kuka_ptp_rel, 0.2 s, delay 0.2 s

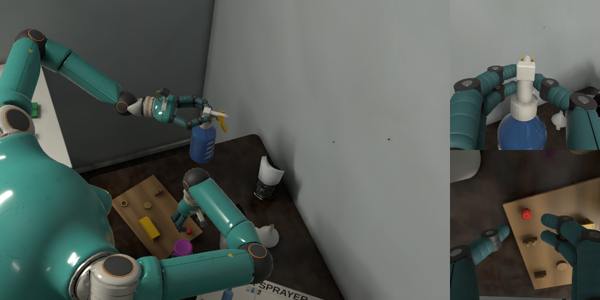R joints 86 43 -83 107 73 -77 -85, 412 -65 765, 0 0 -100, -98 18 0, 39, tips 0 -28 146, 12 27 147, -12 27 147. L joints 72 73 -77 117 108 30 58, 562 94 1009, 69 -72 8, -73 -69 0, 13, tips 0 16 145, 12 -15 146, -12 -14 146. Torso joints 443. Base. Camera -138 -643 2300, 42 39 -82, 78 -62 11

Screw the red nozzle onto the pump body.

R: PTP_REL {A1 2.23, A2 0.03, A3 -3.09, A4 -0.15, A5 1.30, A6 2.55, A7 0.55}
R: GRIP(38.9)
L: PTP_REL {A1 -0.14, A2 -0.19, A3 -0.09, A4 -0.17, A5 -0.13, A6 0.02, A7 0.06}
L: GRIP(0.0)
SET_torso({t1 0.8})
